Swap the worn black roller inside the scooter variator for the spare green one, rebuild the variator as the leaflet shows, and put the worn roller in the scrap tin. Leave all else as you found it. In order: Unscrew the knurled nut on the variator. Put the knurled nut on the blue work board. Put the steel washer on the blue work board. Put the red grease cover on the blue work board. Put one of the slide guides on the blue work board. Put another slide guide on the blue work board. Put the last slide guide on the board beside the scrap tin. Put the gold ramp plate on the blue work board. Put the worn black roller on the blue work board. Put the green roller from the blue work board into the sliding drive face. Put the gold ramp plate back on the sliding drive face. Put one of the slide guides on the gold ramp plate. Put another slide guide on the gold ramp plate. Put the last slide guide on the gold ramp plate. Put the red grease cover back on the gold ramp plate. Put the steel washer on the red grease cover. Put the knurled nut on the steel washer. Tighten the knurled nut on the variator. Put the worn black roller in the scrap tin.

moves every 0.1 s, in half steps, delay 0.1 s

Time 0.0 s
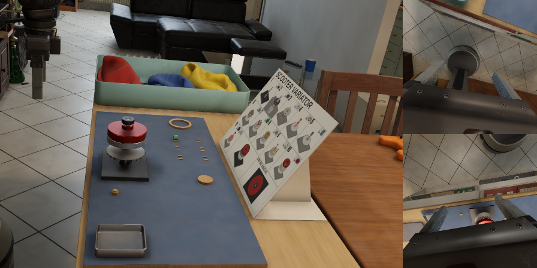C524 R420600511500600500477500597110e379498478 L387580620500600500523500403110e365473668

hold
B504500500
B516500500
B530500500
B543500500
B552500501
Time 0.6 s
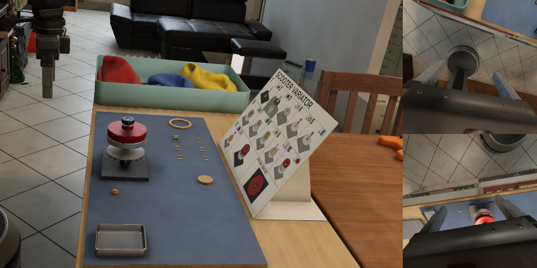C524 R427599513501600500477500597110e385498479 L394579622501600500523500403110e371473670

B556500501
B557500501
B552500500
B543500500
B531500500
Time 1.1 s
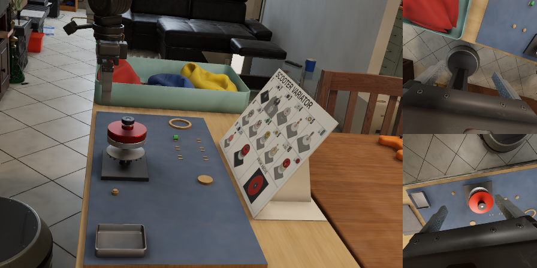C524 R458600521500600500476500597110e414498486 L425580629500600500523500403110e400473677

B517500500
hold
hold
hold
hold
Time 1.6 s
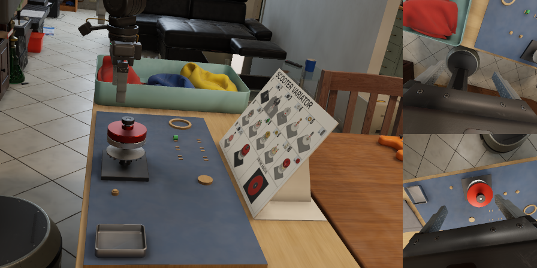C524 R463599522500600500476500597110e423498488 L430580630500600500523500403110e408473679

hold
hold
R498498498
R494498496 B500500501
L496498502 B500500503
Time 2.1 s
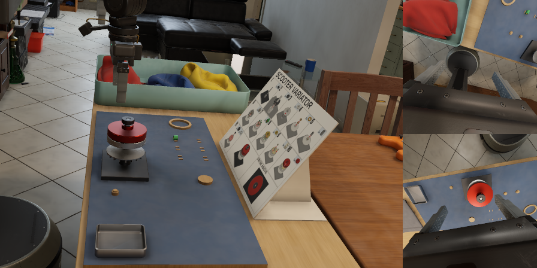C524 R463600522500600500476500597110e423498488 L430580630500600500524500403110e408473679

R498500498500502500500 L500500504 B500500505
R498500498 L502500506500498500500 B500500506
R496500494 B500500506
R492498490500502500500 L498500502 B500500507
R490498488 L496500502 B500500508
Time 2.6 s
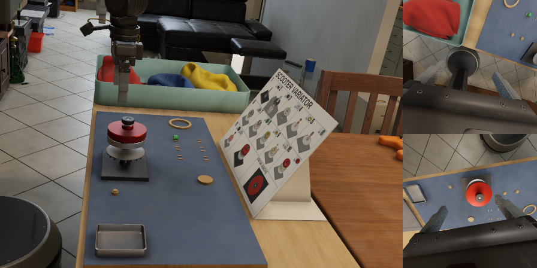C524 R464600523500600500476500597110e423498489 L430580633500600500526500404110e407473681

R490500488500502500500 L498500504 B500500509
R492500488500504500500 L500500504500498500500 B500500510
R490500486500504500500 L500500504 B500500510
R488500482500504500500 B500500511
R486500480500504500500 L498500502 B500500512
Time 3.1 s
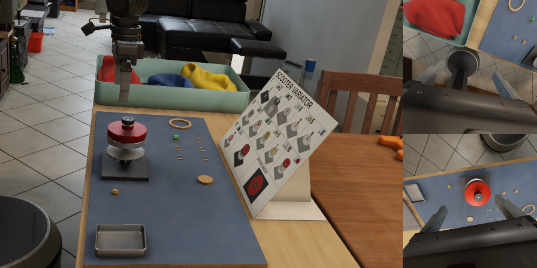C524 R465600524500600500475500597110e424499488 L429580637500600500531500405110e405473684

R486500480500504500500 L498500502 B500500513
R486498480498504500500 L498500504 B500500513
R484500478498506500500 B500500513
R484500476500506500500 B500500514
R482500474500506500500 L500498502500498500500 B500500514
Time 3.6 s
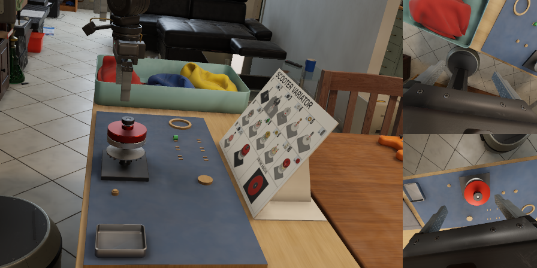C524 R465600525500600500475500597110e425502487 L427580642500600500535500406110e401473688

R482498474500504500500 B500500515
R482500474500506500500 B500500515
R482500474500506500500 L498500502 B500500515
R482500474498506500500 B500500515
R482500474498506500500e476512480 B500500515
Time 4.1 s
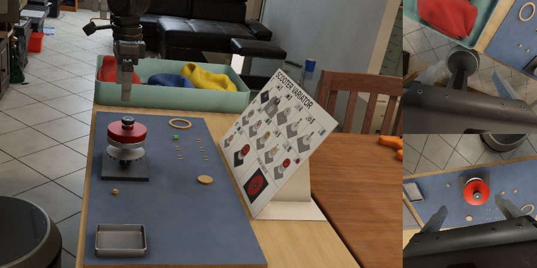C524 R465600525500600501474500597110e425508485 L426580648500600500541500409110e397473692

R480500472500506502500 L500500500 B500500515
R480498472500506502500e472504482 B500500514
R480500474500506500500 B500500514
R482500474500506500500 B500500514
R482500474500506500500 L500500500 B500500513
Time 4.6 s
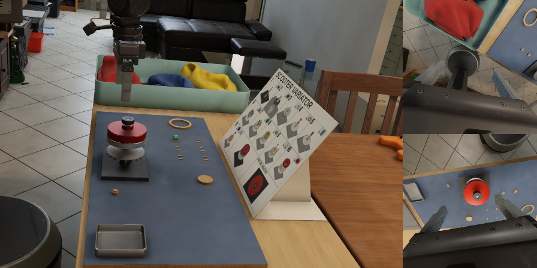C524 R465600525500600501474500597110e425511484 L424580653500600500546500411110e392473695

R482500474498506500500 L500500498 B500500513
R482498474498506500500 B500500512
R484498476 B500500512
R484500478500504500500 L500500500500502500500 B500500511
R484500480500506500500e478492490 L502500498 B500500510
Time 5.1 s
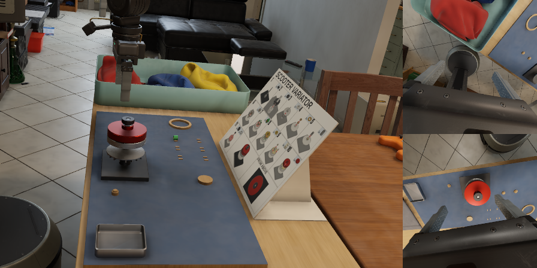C524 R465600524500600500474500597110e424507486 L422580657500600500550500414110e388473697

R486500480 B500500509
R488500480500504500500 L500500498 B500500509
R488500482500504500500 L500500498 B500500508
R488498484500504500500 L500500498 B500500506
R490498486 L502500498500502500500 B500500505
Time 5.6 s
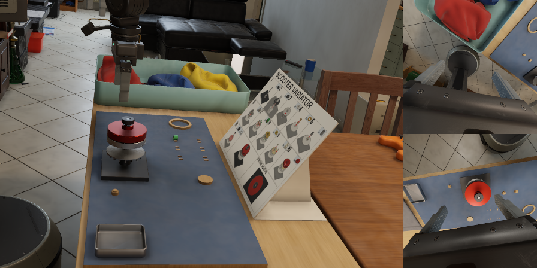C524 R464600524500600500475500597110e423504487 L421580659500600500553500415110e386473699

R492498488500502500500 L502500496 B500500504
R492500490500502500500 B500500503
R494500492500502500500 L500500498 B500500502
R496500494500502500500 L500498498
R496498496 L502498498
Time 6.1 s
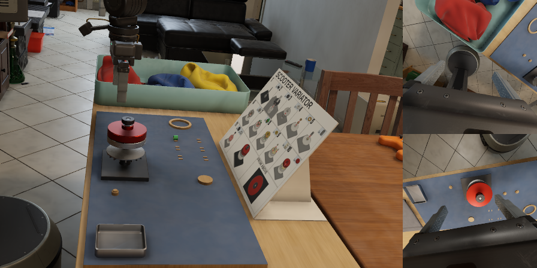C524 R464600522500600500476500597110e422501488 L420580659500600500553500415110e385473699

L502500498500502500500
R498500498e498506496
R498500498
L500500500
R500500500
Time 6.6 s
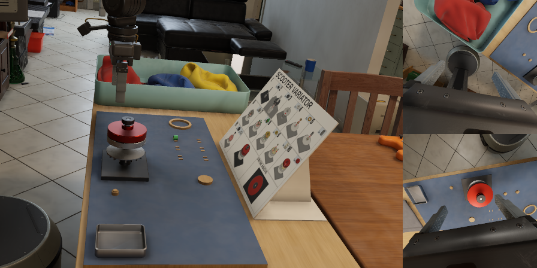C524 R463600522500600500476500597110e421502487 L421580659500600500552500415110e385473698

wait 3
R500498500
Re496504500 Le494504500
Re492506502 L500498500e490506500
Re490508502 Le486508500
Re490510502 Le484510500
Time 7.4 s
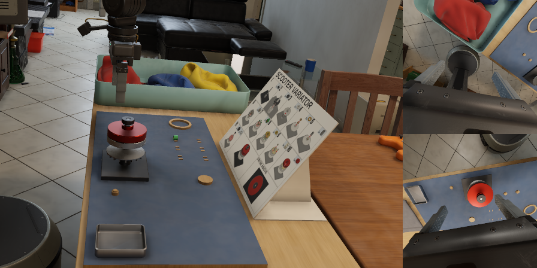C524 R463599521500600500476500597110e420502488 L421580659500600500552500415110e384474698

R498498500e488512502 Le484512500
Re488512504 Le482514500
Re488514504 Le480516500
Re486516506 Le478518498
Re486518506 Le476520498
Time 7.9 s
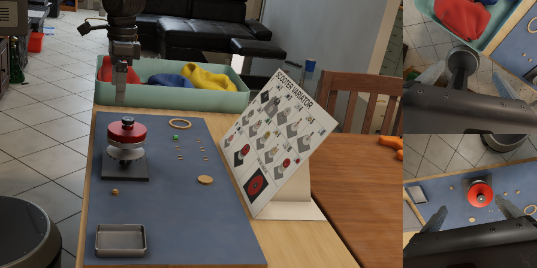C524 R463599521500600500476500597110e417506489 L421580659500600500552500415110e380478698

R500498500e486518506 Le476522498
Re486518508 Le478522496
Re486518508 Le478522496
Re486518508 Le478522496
Re486516510 Le478524496
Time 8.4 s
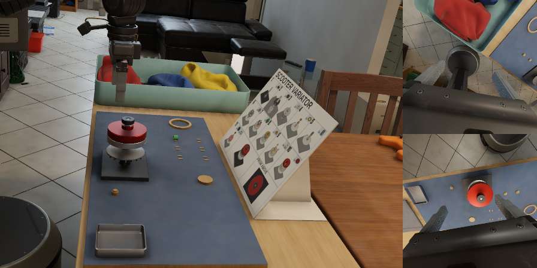C524 R463599521500600500476500597110e413511490 L421580659500600500552500415110e374484698

Re486518510 Le478524494
Re486518510 Le478524492
Re488518512 Le480524492
R500502500e488516512 Le482524492
Re490514510 Le484522492
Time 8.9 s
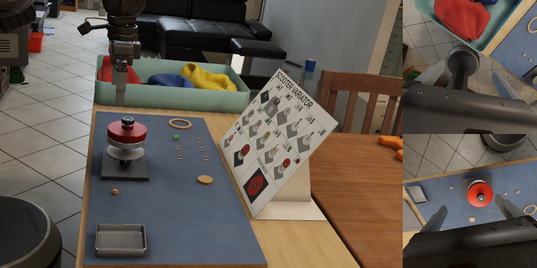C524 R463599521500600500476500597110e409515493 L421580659500600500552500415110e368490696

Re492512508 Le488518494
Re494508506 Le490514496
L500502500
R498502500e496506504 Le496508498
hold
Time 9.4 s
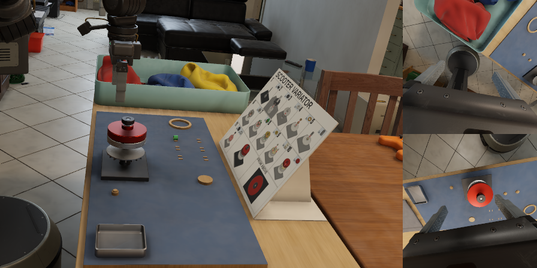C524 R463599522500600500476500597110e407518496 L421580659500600500552500415110e365494695

hold
hold
hold
R506506510500500500488e508490510
R512514520500500500476e516484520
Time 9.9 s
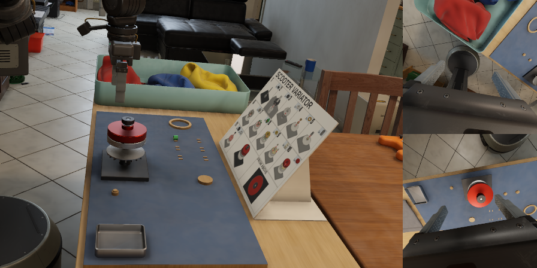C524 R463600522500600500476500597110e407518496 L421580659500600500552500415110e364495694

R518520528
R520524532500500500474
R520532532
R520540528500500500488
R514544520
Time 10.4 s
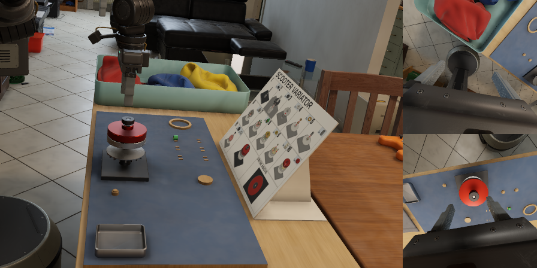C524 R468606529500600500477500597067e415518499 L421580659500600500552500415110e364495694

R506546512500500500488
R500542506
R500534502 L498500500
R500518500
hold
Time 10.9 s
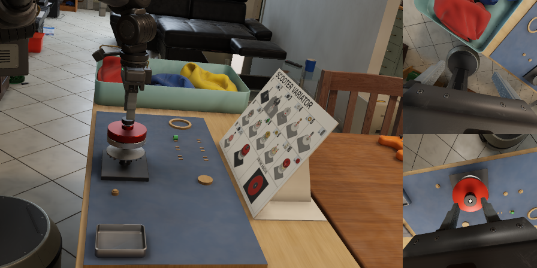C524 R470617531499600500477500597050e423525498 L421580659500600500552500415110e364495694

hold
hold
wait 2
R500504500500500498497
R498510502502500498495
R496516502502500500505
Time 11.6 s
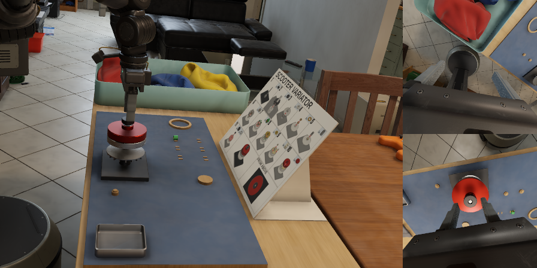C524 R470618531500600500477500597045e423525498 L421580659500600500552500415110e364495694

R498518500500500500497
R498518502
R498516502
R500508502
hold
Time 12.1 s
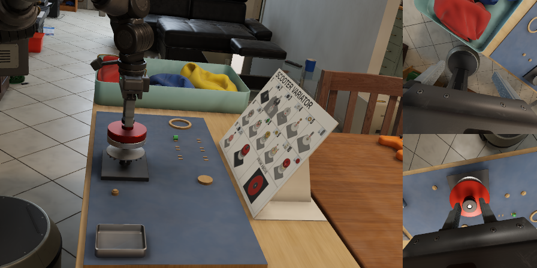C524 R469622532500600500476500597042e424528496 L421580659500600500552500415110e364495694

hold
R500500500
hold
hold
hold
R500500500500500500494
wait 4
R500500500500500500494
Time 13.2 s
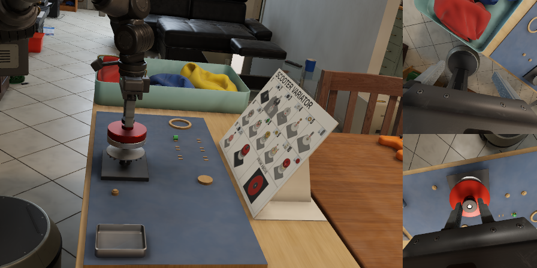C524 R469622532500600500477500597036e424529496 L421580659500600500552500415110e364495694

hold
R500500500500500500494
hold
R500500500500500500494
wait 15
R500500500500494500500
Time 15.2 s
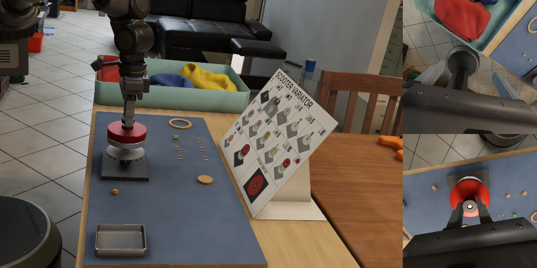C524 R469622532500600500477500597031e424529496 L421580659500600500552500415110e364495694

R500500500500482500500
R500500500500470500500
R500500500500468500500
R498500500500468500500
R498500500500468500500
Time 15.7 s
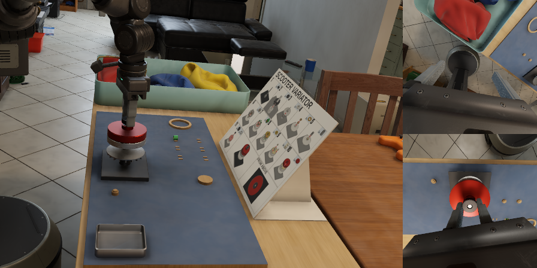C524 R469623532500600500457500590031e424528496 L421580659500600500552500415110e364495694

R500500500500468500500
R500500500500470500504
R500500500500470500500
R500500500500468500500
R500500500500468500500
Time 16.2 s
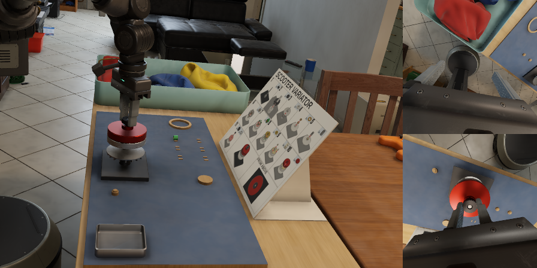C524 R469623532500600500433500574029e424528497 L421580659500600500552500415110e364495694

R500500500500468500500
R500500500500468500500
R500500500500468500500
R500500500500468500500
R500500500500468500500
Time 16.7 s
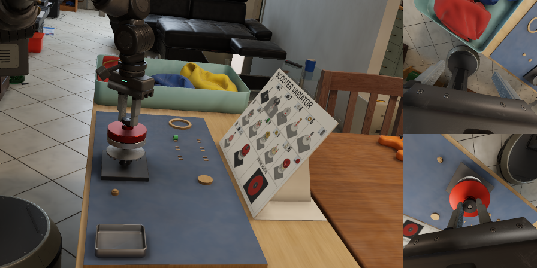C524 R469623532500600500414500552029e424528497 L421580659500600500552500415110e364495694

R500500500500468500500
R500500500500470498500
R500500500500476498500
hold
R500500500500496500500
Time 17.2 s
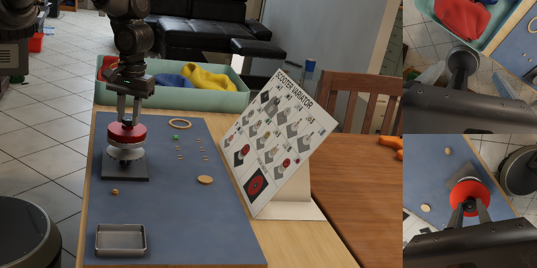C524 R469623532500600501404500529029e424527497 L421580659500600500552500415110e364495694

hold
hold
R500500500500482500500
R500498500500450500500
R500498500500428500500
R500498500500422498500
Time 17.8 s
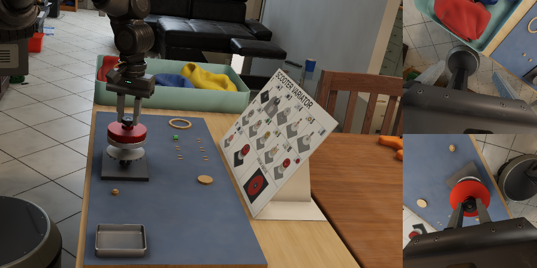C524 R469622532500600501401500512029e424527497 L421580659500600500552500415110e364495694

R500498500500420498500
R500498500500420498500
R500498500500422498500
R500498500500420498500
R500498500500420498500
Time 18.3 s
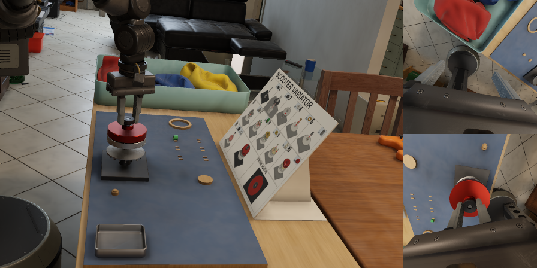C524 R469622532500600501418500442029e424526498 L421580659500600500552500415110e364495694

R500498500500420498500
R500498500500422498500
R500498500500420498500
R500498500500420498500
R500498500500420498500
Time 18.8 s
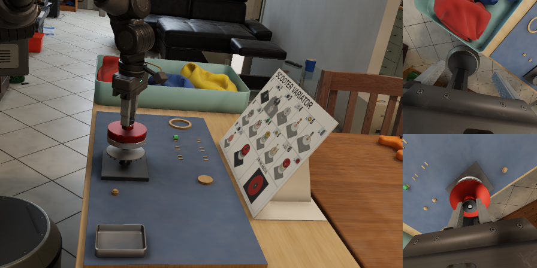C524 R469622532500600500479500402029e424525499 L421580659500600500552500415110e364495694

R500498500500420498500
R500498500500422498500
R500500500500422500500
R500500500500420500500
R500500500500420500500
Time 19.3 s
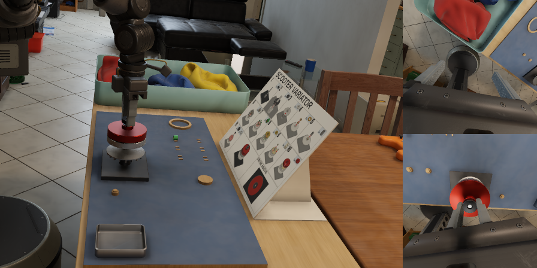C524 R469622532500600500551500414029e424523500 L421580659500600500552500415110e364495694

R500500500500422500500
R500500500500422500500
R500500500500420498500
R500500500500420498500
R500500500500420500500
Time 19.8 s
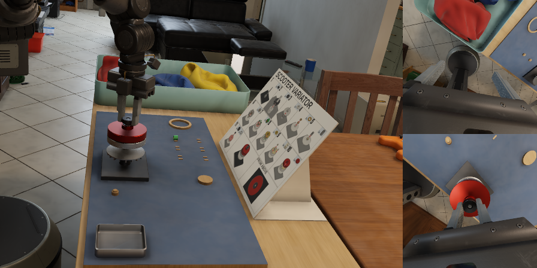C524 R469622532500600500596500471029e424522501 L421580659500600500552500415110e364495694

R500500500500422500500
R500500500500422498500
R500500500500420498500
R500500500500438498500
R500500500500470500500
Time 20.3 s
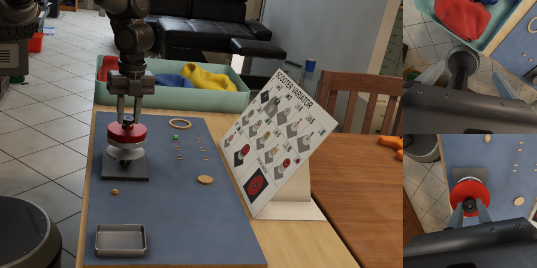C524 R469622532500600500590500544029e424521502 L421580659500600500552500415110e364495694

hold
hold
hold
hold
R500498500
hold
R500496500
R500500500
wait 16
R500500500500500500519
hold
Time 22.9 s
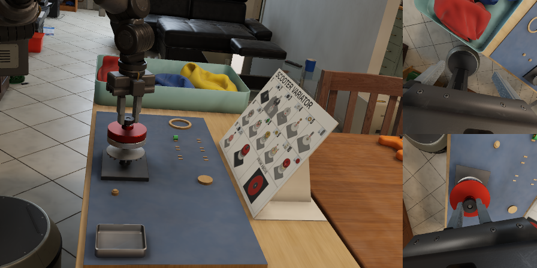C524 R469622532500600500583500555029e424521502 L421580659500600500552500415110e364495694

hold
hold
hold
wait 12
R500500500500514500500
R500500500500538500500
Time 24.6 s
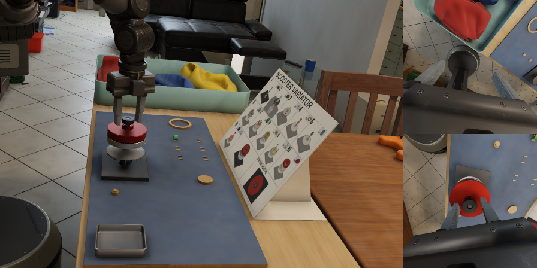C524 R469622532500600500584500554048e424521502 L421580659500600500552500415110e364495694

R500498500500556500500
R500498500500562500500
R500500502500562500500
R498500502500562500500
R498500500500562500500
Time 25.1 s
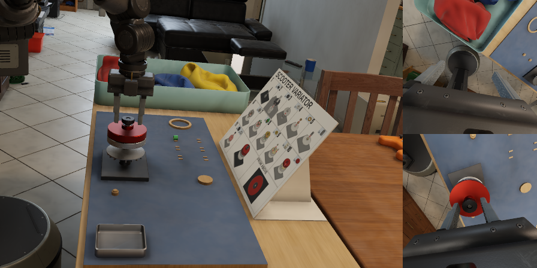C524 R469622532500600500600500504048e424522501 L421580659500600500552500415110e364495694

R500500500500560500500
R500500500500560500500
R500500500500562500500
R500500500500562500500
R500500500500562500500
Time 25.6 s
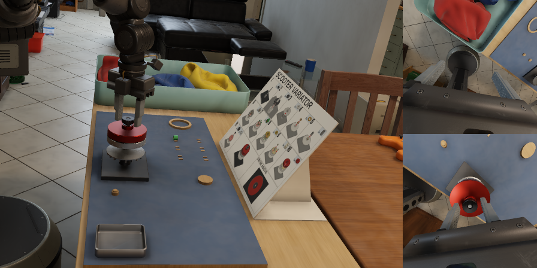C524 R469622532500600501586500449048e424524500 L421580659500600500552500415110e364495694

R500500500500562500500
R500498500500562500500
R500498500500562500500
R500500502500562500500
R500500502500562500500
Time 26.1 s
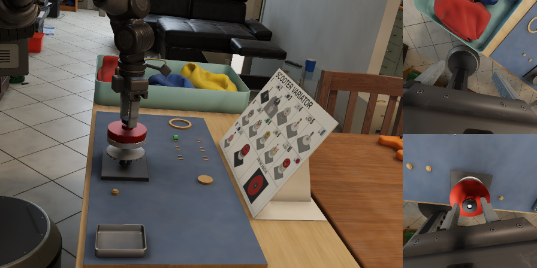C524 R469622532500600501544500410048e424525499 L421580659500600500552500415110e364495694

R500500500500562500500
R500500500500562500500
R500500500500562500500
R498498500500560500500
R498500500500560500500
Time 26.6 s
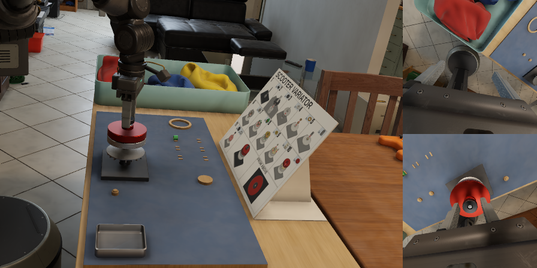C524 R469622532501600501487501401048e424526498 L421580659500600500552500415110e364495694

R500500500500562500500
R500500502500562500500
R500500502500562500500
R500500500500562500500
R500498498500560500500
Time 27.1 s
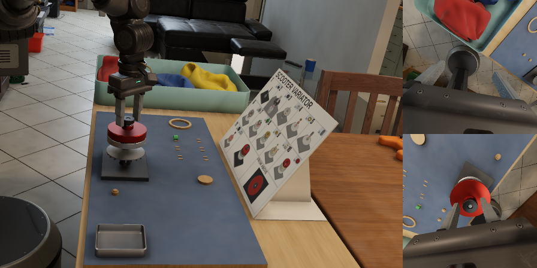C524 R469622532501600500434501424048e424528497 L421580659500600500552500415110e364495694

R498498500500548500500
hold
R500500500500506500500
R500500500
hold
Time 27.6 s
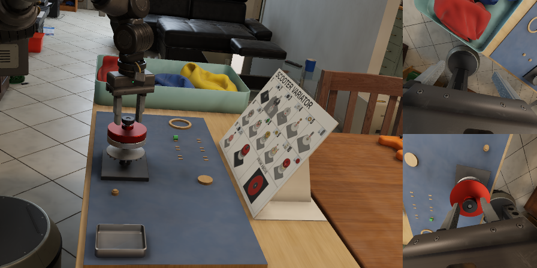C524 R469622532501600500416501445048e424528496 L421580659500600500552500415110e364495694

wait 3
R500500500500500500494
hold
R500500500500500500494
R500500500500500500494
hold
R498498502500500500494
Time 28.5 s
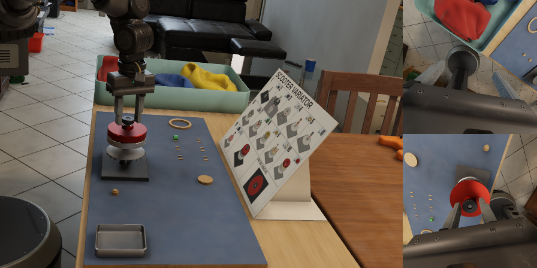C524 R469622532501600500416501445039e424528496 L421580659500600500552500415110e364495694

R498498502500500500494
R500500500500500500494
R500500500500500500494
hold
R500500500500500500494
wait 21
R500500500500482500500
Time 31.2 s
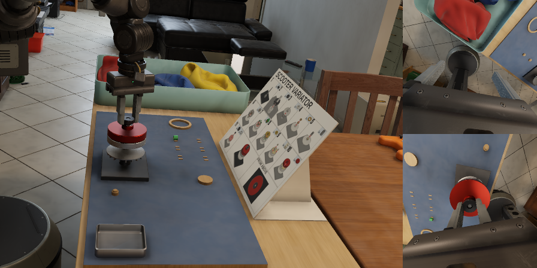C524 R469622532501600500416501445029e424528496 L421580659500600500552500415110e364495694

R500500500500454500500
R500500500500434500500
R500500498500428500500
R500500498500428500500
R500500498500428500500
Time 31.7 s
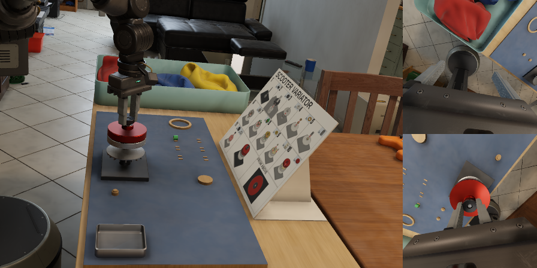C524 R469622532501600500447501415029e424528496 L421580659500600500552500415110e364495694

R500500500500428500500
R500500500500428500500
R500500500500428500500
R500500500500444500500
R500500500500472500500
